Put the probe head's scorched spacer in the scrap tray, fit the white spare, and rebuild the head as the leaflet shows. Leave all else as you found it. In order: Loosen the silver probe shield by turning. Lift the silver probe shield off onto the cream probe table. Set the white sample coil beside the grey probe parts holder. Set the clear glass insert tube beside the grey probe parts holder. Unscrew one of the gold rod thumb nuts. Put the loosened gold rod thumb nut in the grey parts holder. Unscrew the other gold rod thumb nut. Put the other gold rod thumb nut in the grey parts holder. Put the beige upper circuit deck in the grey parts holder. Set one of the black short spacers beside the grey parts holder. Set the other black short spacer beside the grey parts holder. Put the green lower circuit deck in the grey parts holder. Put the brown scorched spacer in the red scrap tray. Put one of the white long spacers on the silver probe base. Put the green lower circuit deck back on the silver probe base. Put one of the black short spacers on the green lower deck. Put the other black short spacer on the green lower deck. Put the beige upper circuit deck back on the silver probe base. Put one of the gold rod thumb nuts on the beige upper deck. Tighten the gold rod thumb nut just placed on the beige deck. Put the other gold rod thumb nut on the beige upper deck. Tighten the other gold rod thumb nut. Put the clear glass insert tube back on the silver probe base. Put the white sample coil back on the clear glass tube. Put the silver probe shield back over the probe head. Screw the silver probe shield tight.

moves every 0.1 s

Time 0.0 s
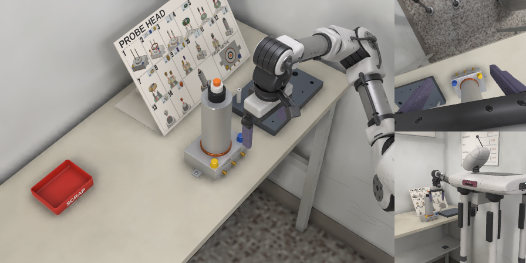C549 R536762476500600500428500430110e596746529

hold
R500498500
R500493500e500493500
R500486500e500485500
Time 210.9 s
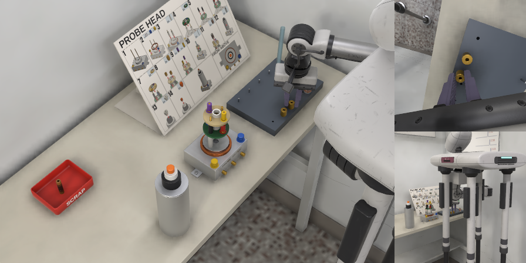C549 R562806539500600500401500517017e646746504

hold
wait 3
R499489499500499500500
R498477499500498500500
R495463496500493500500
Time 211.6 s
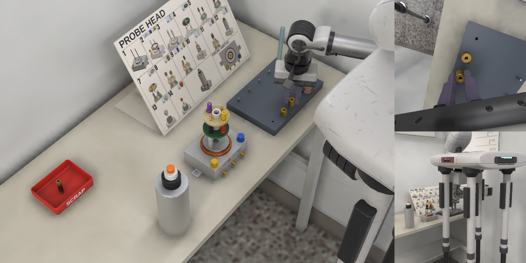C549 R562801538500600500401500516017e646743504

R490454491500487500500e495479506
R483452486500480500500e488478511
R476455482500474500500e481479516
R470460478500467500500e476479519
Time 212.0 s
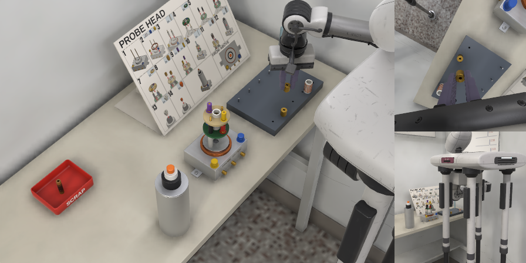C549 R555781533500600501401500488017e641734509

R466464475500461500500e473468518
R465469472499456500500e470470518
R465473470499453500500
R463476469500452500500
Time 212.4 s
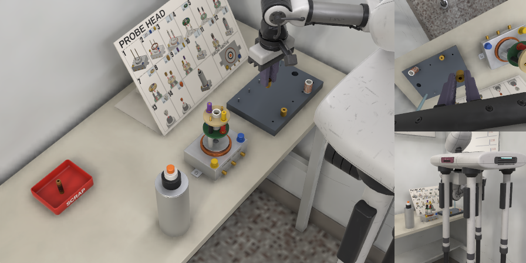C549 R540767522500600500427500432017e629723517

R460478469500453500500
R459481468500457500500
R459484467499461500500
R459489468500468500500
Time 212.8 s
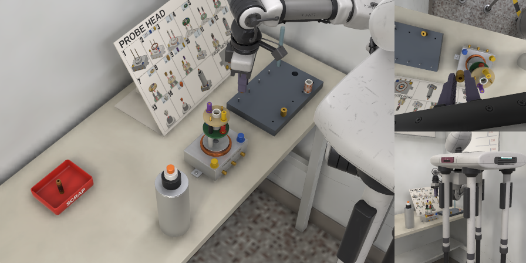C549 R522759509500600500483500401017e608721527

R460495469500475500500
R464506473500483500500e454495507
R471515479500489501500
R484520488500494501500
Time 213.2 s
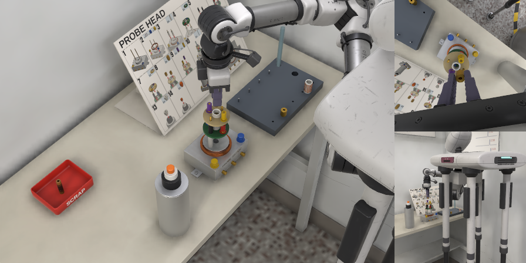C549 R507761498501600501512501401017e588719532

R495521495
R500513499
hold
hold
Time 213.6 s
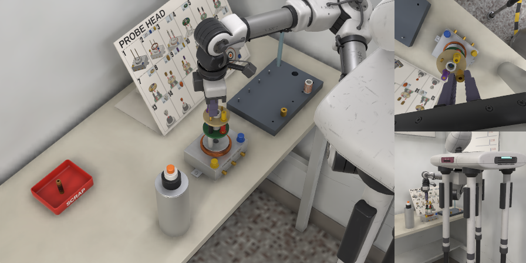C549 R505766496500600501513501401017e587722532

hold
R499501501
R498501501
R497502501
R498503500
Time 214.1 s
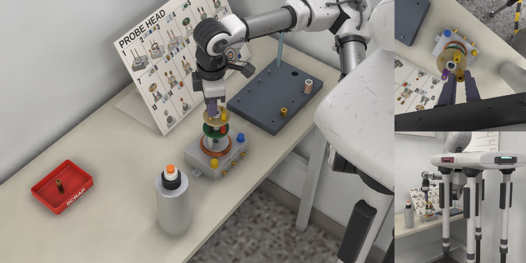C549 R505767497500600501513501401017e586722533

R499504500
R500504501
R500504501
R500504501
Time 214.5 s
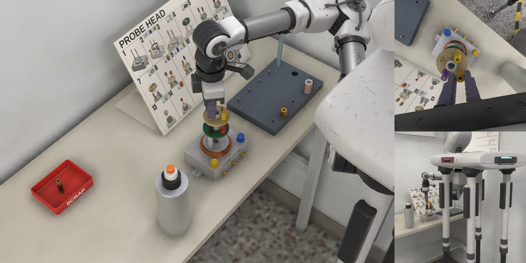C549 R504769497500600501513501401017e586723533

R501504500
R501504499
R501503499
hold
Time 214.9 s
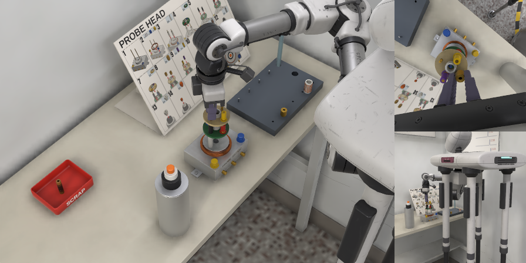C549 R505770497500600501513501401017e587724533

hold
R501500499499524500500
R502500499499548500500
R501500499500558500500
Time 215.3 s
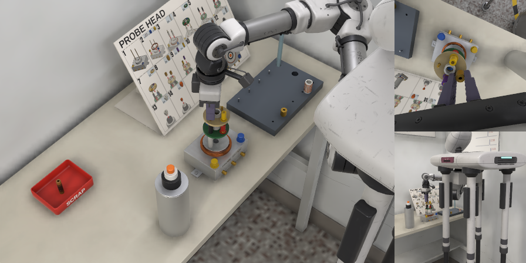C549 R505770497499600500480500402017e588721532

R501500500500559499500
R501500500499560499500
R501500500500560500500e504474492
R501500500500560500500
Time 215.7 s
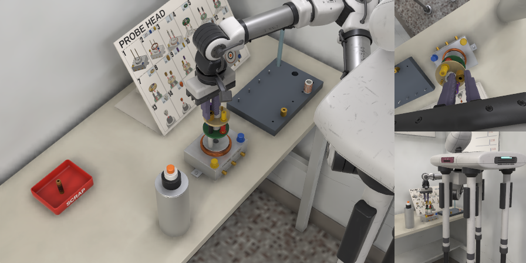C549 R505770497500600500418500443017e589712530

R501500500500560500500e502490497
R501500500500560500500e501497499
R502500500500559500500e500504501
R502500500500559500500
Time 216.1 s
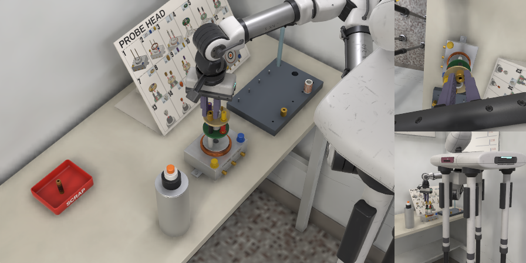C549 R504770497500600500407500536017e589710529

R502500500500560500500e501498499
R502500500500560500500e501500500
R502500500500560499500e500502501
R502500500500560499500e500499500
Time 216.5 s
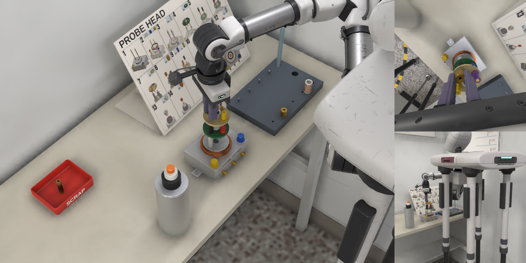C549 R504770497500600500468500595017e589709529

R502500500500559500500e500501500
R502500500500559500500e501500500
R502500500499560500500e500502500
R502500499499560499500e500500500
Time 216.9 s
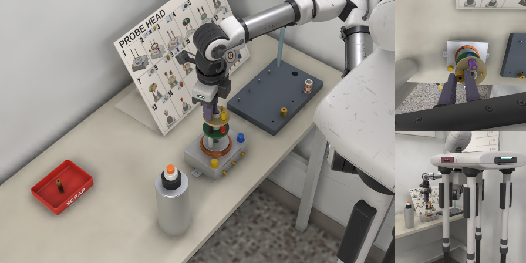C549 R504770497499600500552500586017e589709529

R502500499500559499500e500497499
R502500499500559499500e500499500
R502500499500560500500e500500500
R502500499500560500500e500503501
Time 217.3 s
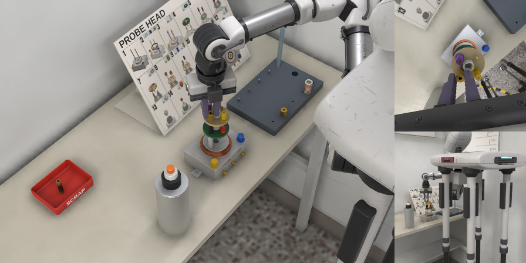C549 R504770497500600501599500516017e589709529

R502500499499559500500
R501500499499559500500
R501500499499556499515e500486495
R501500499500536499506
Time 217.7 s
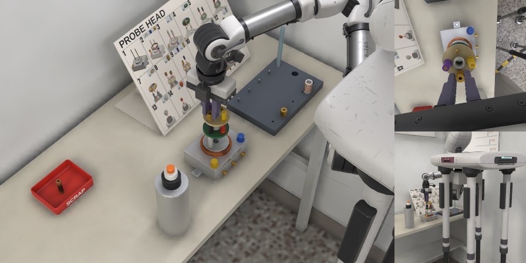C549 R505770497500600500577500436017e590704527

Re499502501
R501500499500502500500
hold
hold
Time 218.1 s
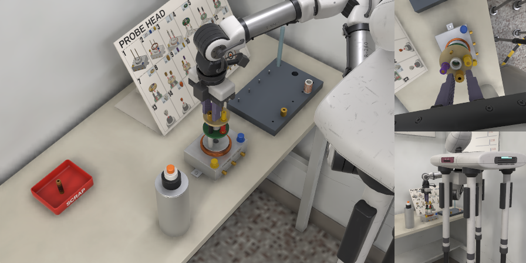C549 R505770497500600500569500427023e590705527

R500500500500496500500
R499498500500476500500
R499495500500453500500
R500496500500442499500
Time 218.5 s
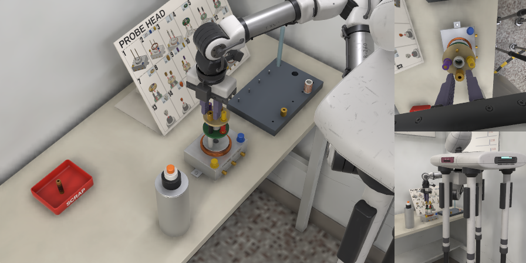C549 R505769497500600500589500455023e589708528

R500498501500440499500e496523508
R500500501500440500500
R500501500500440500500
R500501500500440500500
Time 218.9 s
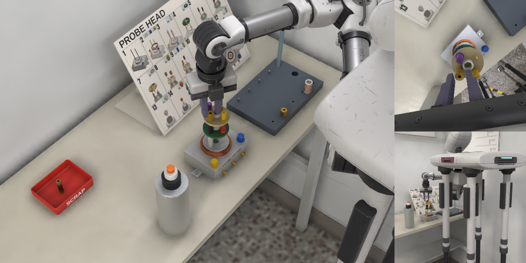C549 R505769497500600500591500541023e588718531

R500500499500440500500e494523505
R500500500500440500500
R500500500500440500500e500504501
R500500500500440500500
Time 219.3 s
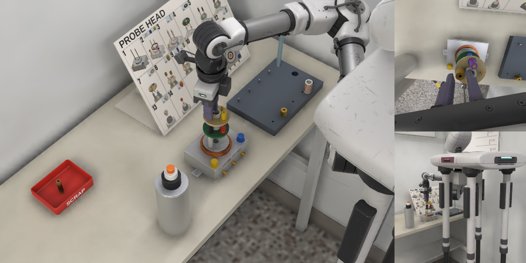C549 R505769497500600500526500597023e586724533

R500500500500440500500e502497500
R500501500500440500500e500496499
R500501500500440500500
R500500500500439500500e501500500
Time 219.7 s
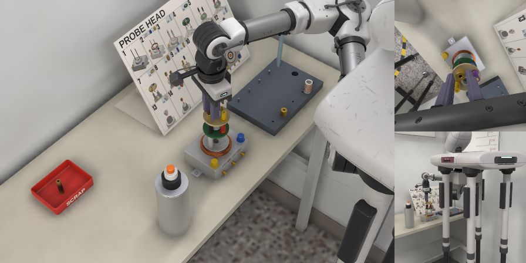C549 R505769497500600500442500581023e586725533

R500500500500439500500
R500500500500440500500e500500500
R499501500500440500500e500496499
R499501500500440500500
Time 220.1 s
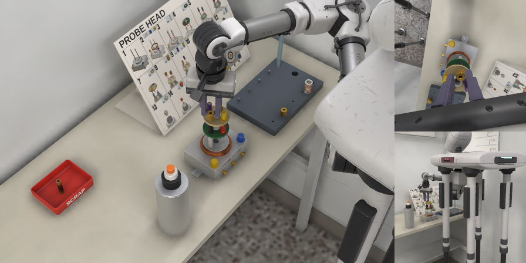C549 R505769497500600500400500505023e587724533

R499500499500440499500e498498500
R499500500500440500500e500498500
R500501500500440500500e499501500
R500502500500440500500e501499500
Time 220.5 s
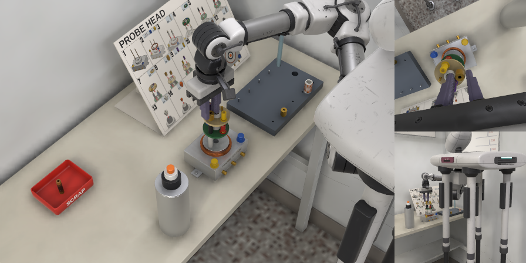C549 R504770497500600500433500426023e586725533

R500503500500440500500
R500503500500440500500
R500504500500444500489
R500503500500463500500
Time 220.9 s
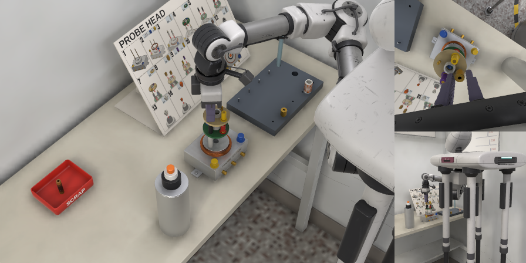C549 R504771497500600500512500401023e585730534

R500501500500484500500
hold
hold
hold
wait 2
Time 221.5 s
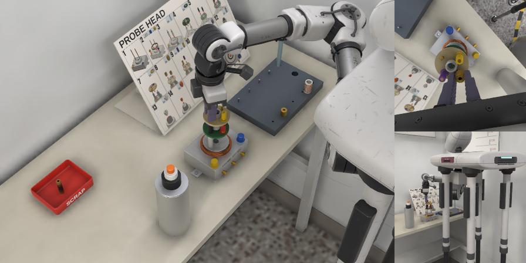C549 R504771497500600500526500404017e585731534

R500500500500524500500
R500500500500549500500
R500500500500559500500
R500500500500560500500e504478496
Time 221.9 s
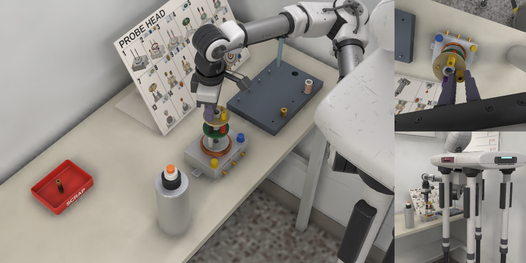C549 R504771497500600500470500404017e586726533

R501500499500560500500
R501500499500560500500
R501500499500560500500
R500500499500561500500
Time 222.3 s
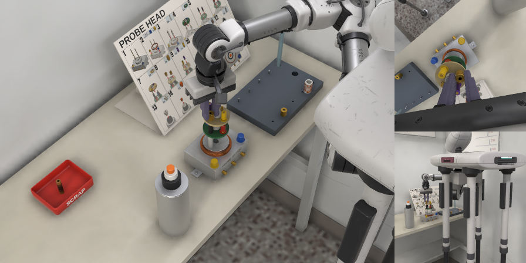C549 R504771497500600501407500463017e588717531

R500500499500560500500
R500500499500560500500
R500500499500560500500e501490497
R500500499500560500500e500495498
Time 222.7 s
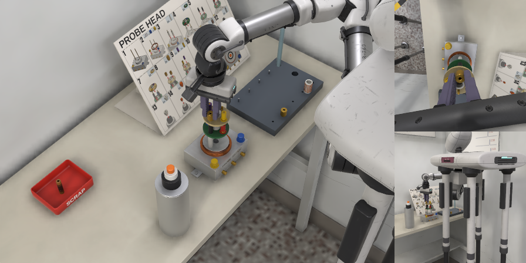C549 R505771497500600501408500539017e589710529

R499500499500560500500e500496499
R499500499500561500500e500499500
R499499499500560501500e500502501
R499499499500560501500e500502501
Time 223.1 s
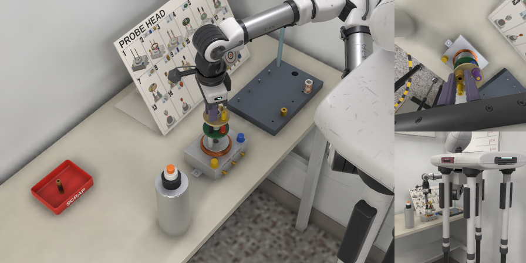C549 R505771497501600500483500598017e589709529

R499499500500560501500e500501500
R499499500500560500500e500501500
R499499501500560500500e500503501
R499499501500561500500e500502501
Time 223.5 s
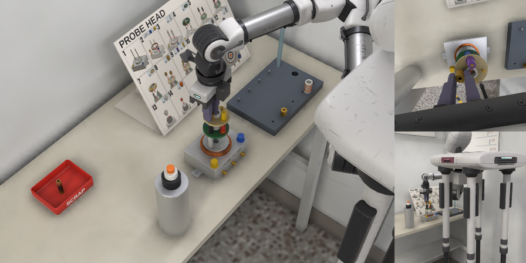C549 R505771497501600500565500576017e589710529

R499499501501561500500e501495499
R499499501501560500500e500499500
R500499501501560500500e500498499
R500499501501560500500e500502501
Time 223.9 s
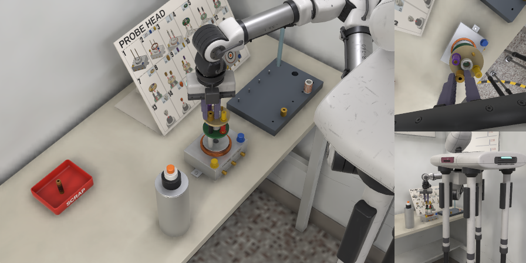C549 R504771497500600499600500497017e589709529

R500499501501561500500
R500499501500557500515e501485494
R501499501500536500506
hold
